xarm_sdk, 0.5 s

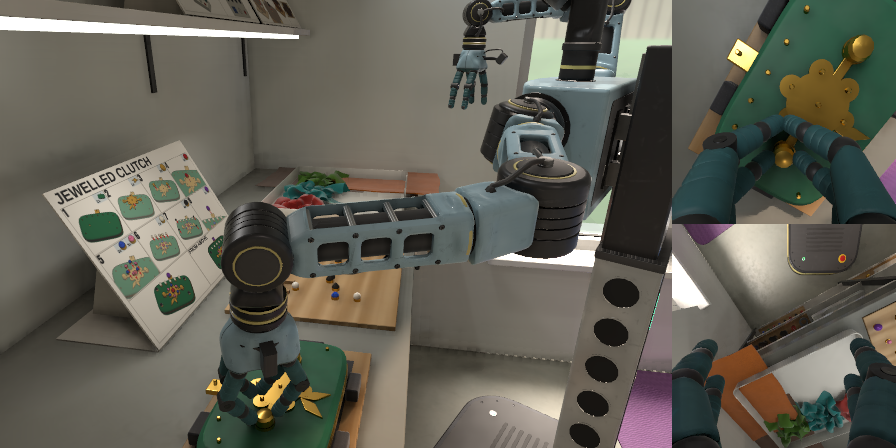R 364 -247 327, 0 0 -100, 0 100 0, 112, tips 19 -66 131, 19 66 131, -19 66 131, -19 -66 131. L 181 708 76, 15 -9 -98, -49 -87 0, 0, tips 19 5 131, 19 -7 131, -19 -16 131, -19 16 130. Base. Camera -167 1001 476, 58 -73 -36, -78 -62 0
right.set_servo_cartesian([364.3, -247.3, 327.3, 180.0, -0.1, -180.0])
right.set_gripper_position(850)
right.move_thumb(18.6, -65.8, 131.2)
right.move_index(18.6, 65.7, 131.2)
right.move_middle(-18.6, 65.7, 131.2)
right.move_ring(-18.6, -65.7, 131.2)
left.set_servo_cartesian([181.0, 708.4, 76.4, -180.0, -10.2, -29.6])
left.set_gripper_position(0)
left.move_thumb(18.6, 5.2, 130.9)
left.move_index(18.6, -6.6, 130.9)
left.move_middle(-18.6, -16.0, 130.5)
left.move_ring(-18.6, 16.0, 130.4)
base.move(0.0, 0.0, 0.0)

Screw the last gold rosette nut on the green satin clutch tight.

right.set_servo_cartesian([364.5, -247.3, 327.3, 179.9, -0.1, -180.0])
left.set_servo_cartesian([181.2, 708.1, 75.6, -180.0, -10.3, -29.5])
left.set_gripper_position(219)
left.move_thumb(18.6, 22.4, 131.4)
left.move_index(18.6, -22.4, 131.5)
left.move_middle(-18.6, -23.0, 131.4)
left.move_ring(-18.6, 22.7, 131.2)
base.move(-0.1, 0.1, 0.0)
